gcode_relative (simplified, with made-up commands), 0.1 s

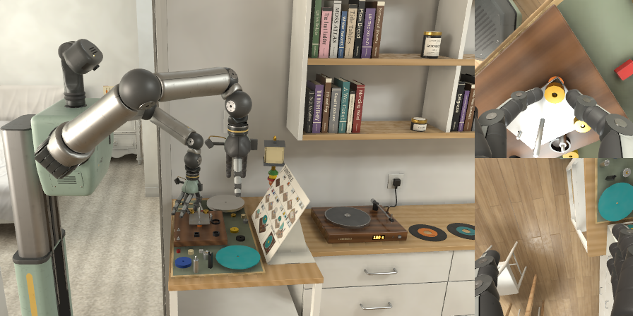R 571 -198 453, 0 0 -100, 0 100 0, 126, tips 0 -75 145, 23 74 147, 0 74 147, -23 74 147. L 396 412 78, -3 -4 -100, 60 80 -5, 26, tips 0 23 145, 23 -96 135, 0 -20 146, -23 -96 135. Base. Camera 519 -1475 954, 4 95 -32, 100 -3 2

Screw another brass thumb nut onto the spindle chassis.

T2 G91 G1 X-0.2 Y0.1 Z0.9 A0.0 B0.0 C11.7 S25.9
T2 M100 (thumb) 0.0 -1.1 0.1
T2 M100 (index) 0.0 -3.2 -3.0
T2 M100 (middle) 0.0 1.3 0.2
T2 M100 (ring) 0.0 -3.2 -3.0
